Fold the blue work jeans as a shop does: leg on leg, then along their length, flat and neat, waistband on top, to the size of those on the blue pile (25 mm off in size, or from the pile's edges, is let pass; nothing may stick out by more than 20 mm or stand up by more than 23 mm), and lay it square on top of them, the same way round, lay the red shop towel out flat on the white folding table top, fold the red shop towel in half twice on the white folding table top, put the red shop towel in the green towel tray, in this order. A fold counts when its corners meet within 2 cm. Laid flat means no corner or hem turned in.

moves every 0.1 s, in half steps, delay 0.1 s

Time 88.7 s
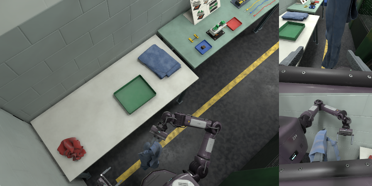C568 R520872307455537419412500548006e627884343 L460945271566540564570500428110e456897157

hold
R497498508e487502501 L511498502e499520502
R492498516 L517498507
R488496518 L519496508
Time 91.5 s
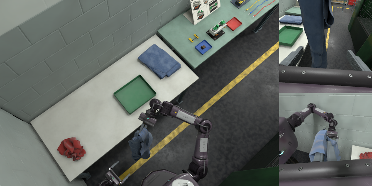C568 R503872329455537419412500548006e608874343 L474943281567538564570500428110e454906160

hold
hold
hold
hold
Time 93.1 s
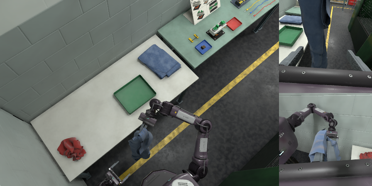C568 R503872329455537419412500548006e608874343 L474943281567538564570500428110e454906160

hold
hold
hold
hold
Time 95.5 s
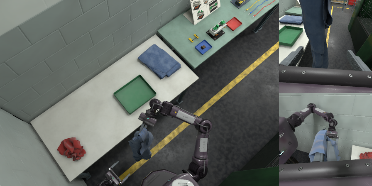C568 R503872329455537419412500548006e608874343 L474943281567538564570500428110e454906160

hold
hold
hold
hold
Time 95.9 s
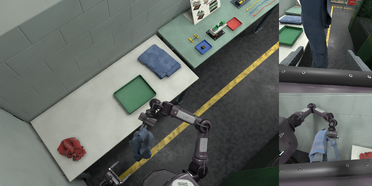C568 R503872329455537419412500548006e608874343 L474943281567538564570500428110e454906160

hold
hold
hold
hold
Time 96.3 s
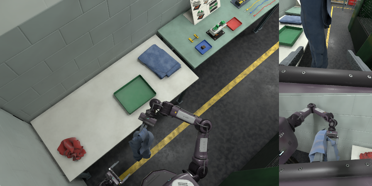C568 R503872329455537419412500548006e608874343 L474943281567538564570500428110e454906160

hold
hold
hold
hold
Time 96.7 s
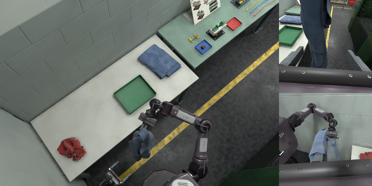C568 R503872329455537419412500548006e608874343 L474943281567538564570500428110e454906160

hold
hold
hold
hold
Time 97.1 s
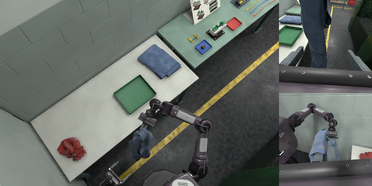C568 R503872329455537419412500548006e608874343 L474943281567538564570500428110e454906160

hold
hold
hold
hold
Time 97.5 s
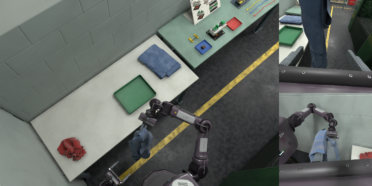C568 R503872329455537419412500548006e608874343 L474943281567538564570500428110e454906160

hold
hold
hold
hold
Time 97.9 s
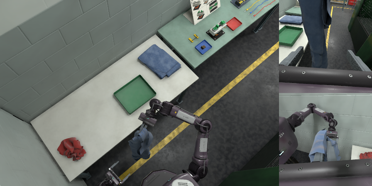C568 R503872329455537419412500548006e608874343 L474943281567538564570500428110e454906160

hold
hold
hold
hold
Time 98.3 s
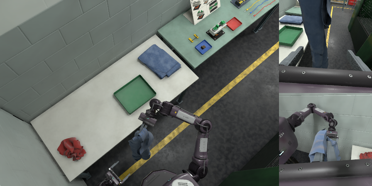C568 R503872329455537419412500548006e608874343 L474943281567538564570500428110e454906160

hold
hold
hold
hold
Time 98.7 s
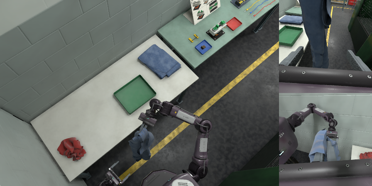C568 R503872329455537419412500548006e608874343 L474943281567538564570500428110e454906160

hold
hold
hold
hold
L525492517501502498460
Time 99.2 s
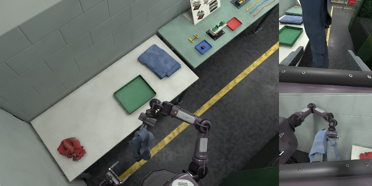C568 R503872329455537419412500548006e608874343 L474943281567538564570500428110e454906160

L546488536503502499460
L554488541503502499460
R504496501 L555486540501504498500
L554486539501504498460
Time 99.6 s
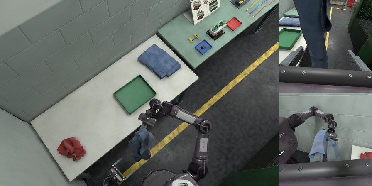C568 R502872329455538419412500548006e608874343 L482942288568536564569500427103e451916165

L551486539501502498469
L549486538501502498500
L544486535503504499500
L527490521
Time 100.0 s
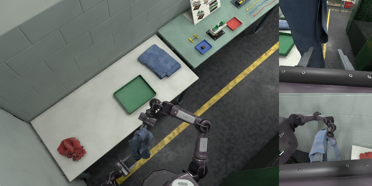C568 R503872329455537419412500548006e608874343 L493939297570535562567499425058e448928178

L511496505
hold
hold
L501498496
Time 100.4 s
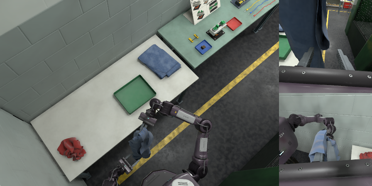C568 R503872329455537419412500548006e608874343 L496938301571534562566500425058e447931182

hold
hold
L501498498
L499498497
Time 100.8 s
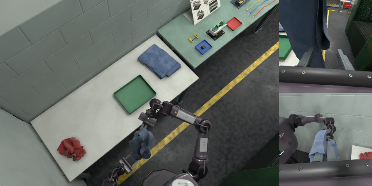C568 R503872329455537419412500548006e608874343 L496938300571534562566500425058e447931182

hold
L502498497
hold
hold
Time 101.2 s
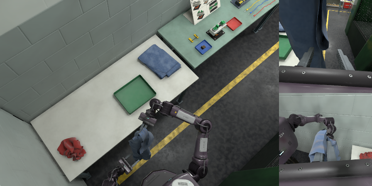C568 R503872329455537419412500548006e608874343 L496938300571534562566500425058e447931182

hold
hold
hold
hold
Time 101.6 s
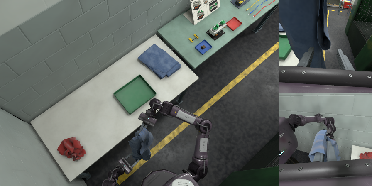C568 R503872329455537419412500548006e608874343 L496938300571534562566500425058e447931182

hold
hold
hold
hold
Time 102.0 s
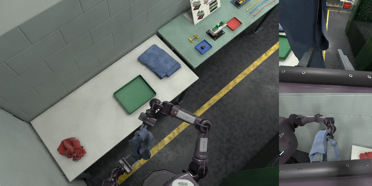C568 R503872329455537419412500548006e608874343 L496938300571534562566500425058e447931182

hold
hold
hold
hold
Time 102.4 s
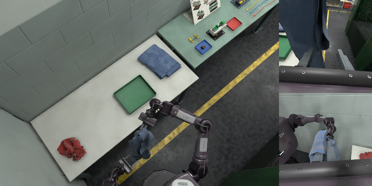C568 R503872329455537419412500548006e608874343 L496938300571534562566500425058e447931182

hold
hold
hold
hold
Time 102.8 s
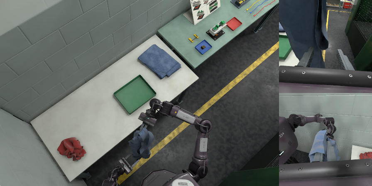C568 R503872329455537419412500548006e608874343 L496938300571534562566500425058e447931182

hold
hold
hold
hold
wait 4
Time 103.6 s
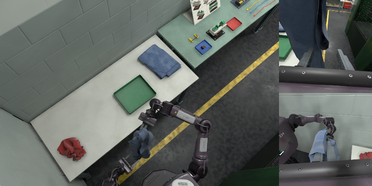C568 R503872329455537419412500548006e608874343 L496938300571534562566500425058e447931182

hold
hold
hold
hold
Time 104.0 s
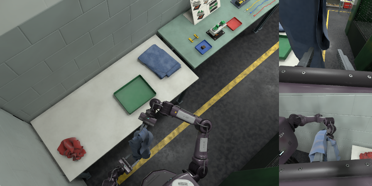C568 R503872329455537419412500548006e608874343 L496938300571534562566500425058e447931182

hold
hold
hold
hold
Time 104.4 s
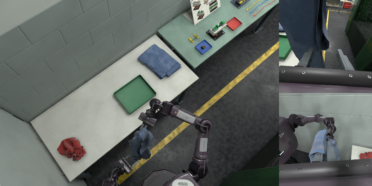C568 R503872329455537419412500548006e608874343 L496938300571534562566500425058e447931182

hold
hold
hold
hold
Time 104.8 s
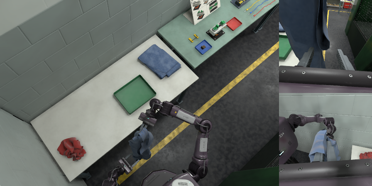C568 R503872329455537419412500548006e608874343 L496938300571534562566500425058e447931182

hold
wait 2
L519506511
L536514525
L541516532
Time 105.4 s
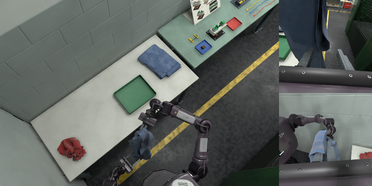C568 R503872329455538419412500548006e608874343 L499939303571534562566500425058e447934186

L538514533
L539514531
L537514527
L524508514
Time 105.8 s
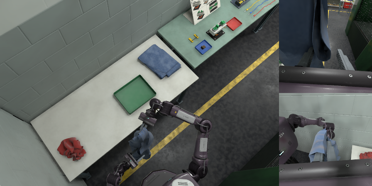C568 R503872329455537419412500548006e608874343 L507943310571534562566500424058e447938194

hold
hold
L501498496500500500460
L501498496500500500460
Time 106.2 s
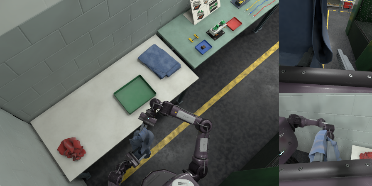C568 R503872329455537419412500548006e608874343 L509943312571534562566500425058e448940197

L501498498500500500460
hold
L502500497500500500460
L502500497500500500460
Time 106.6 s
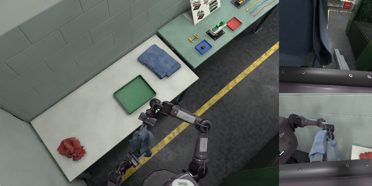C568 R503872329455537419412500548006e608874343 L508943312571534562566500425035e447940197

L502498497500500500490
L502498497500500500493
hold
hold
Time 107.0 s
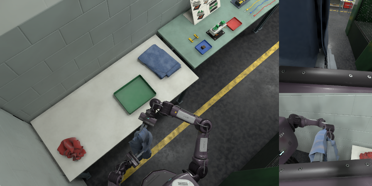C568 R503872329455537419412500548006e608874343 L509943312571534562566500425009e448940197

L502498497500500500492
L501498496500500500491
L501498496500500500491
L502498497500500500494
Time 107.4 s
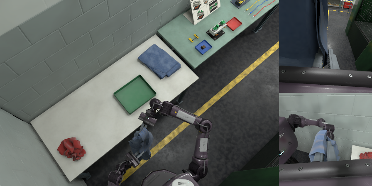C568 R503872329455537419412500548006e608874343 L508943312571534562566500425007e448940197

hold
hold
L501500498
hold
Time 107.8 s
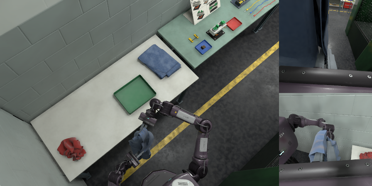C568 R503872329455537419412500548006e608874343 L509943312571534562566499425005e448940197

hold
hold
hold
hold
